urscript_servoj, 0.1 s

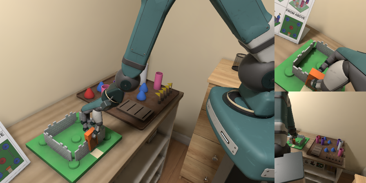R joints 6 36 130 -19 30, 527 -23 97, 4 29 -95, 86 -49 -11, 7, tips 15 31 124, 16 60 125, 7 44 68. Torso joints 741. Base. Camera 402 454 557, -4 -86 -51, -100 -1 9
servoj([0.1124, 0.6240, 2.2605, -0.3322, 0.5178])
rq_move(238)
set_thumb([0.015, 0.031, 0.124])
set_index([0.016, 0.060, 0.125])
set_middle([0.007, 0.044, 0.068])
set_torso([0.741])
set_base([0.000, 0.000, 0.0000])

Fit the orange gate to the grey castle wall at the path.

servoj([0.1106, 0.6397, 2.2720, -0.3809, 0.5492])
rq_move(255)
set_thumb([0.016, 0.033, 0.124])
set_index([0.016, 0.057, 0.125])
set_base([0.000, 0.000, -0.0004])
